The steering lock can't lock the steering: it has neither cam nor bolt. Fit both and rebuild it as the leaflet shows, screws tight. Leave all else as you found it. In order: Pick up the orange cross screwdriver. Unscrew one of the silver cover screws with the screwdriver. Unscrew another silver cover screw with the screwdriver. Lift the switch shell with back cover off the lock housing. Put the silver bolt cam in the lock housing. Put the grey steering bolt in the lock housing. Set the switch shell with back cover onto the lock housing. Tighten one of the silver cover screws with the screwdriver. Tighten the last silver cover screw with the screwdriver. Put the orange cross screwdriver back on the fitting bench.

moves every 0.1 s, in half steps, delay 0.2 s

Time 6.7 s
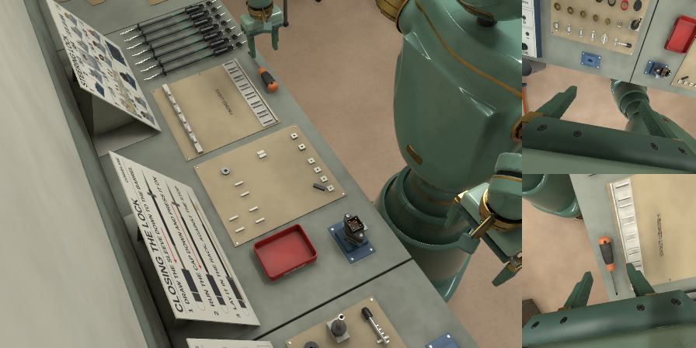C555 R488751531503600494410500457060e548696573 L581697342500600499454500589110e651624348

R499510510
R500500502500500502500
hold
hold
hold
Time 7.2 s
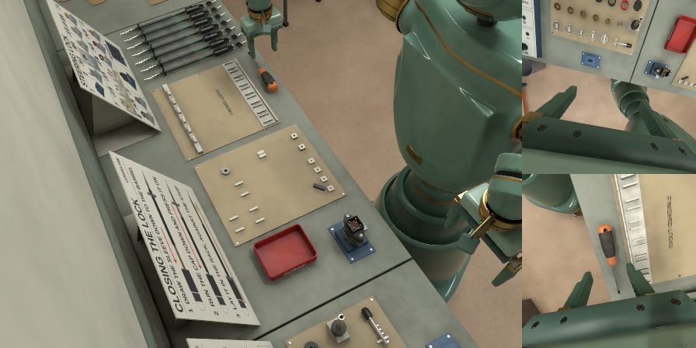C555 R488757536502600495409500458060e551697574 L581698342500600499454500589110e651624348

L502500498
L503498494502502504500
L507496489505506510500
L511496485507510513500
L511496483509514515500e546540478
L510498481512518519500e550552474
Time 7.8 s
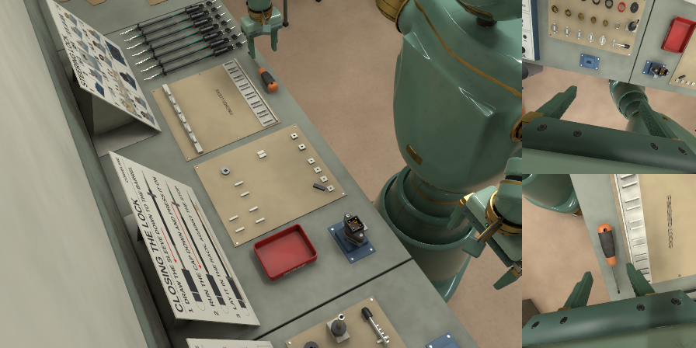C555 R488757536502600495409500458060e551697574 L582697341495600502456496590110e654626346

L509504483514522525500e554570468
L503510486516528529500
L495514492515536531500
L486520501513544533500e524608452
L473522512511552535500e506618447
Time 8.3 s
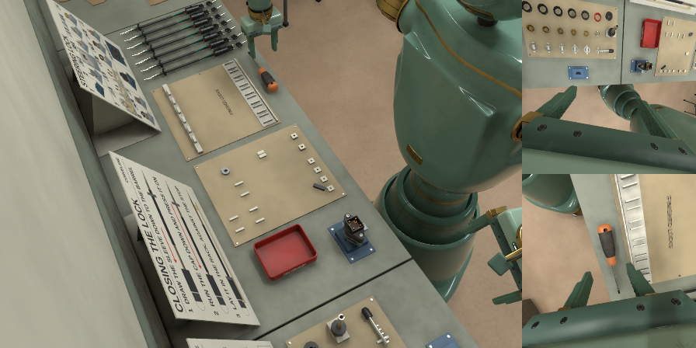C555 R488757536502600495409500458060e551697574 L584698336475595518480476595110e668643338

L458522524507558538500e481620445
L445520537503564540500e456612447
L434514554499570540500e431598447
L427506566493576541500e408586449
L424498576489578539500e388566457
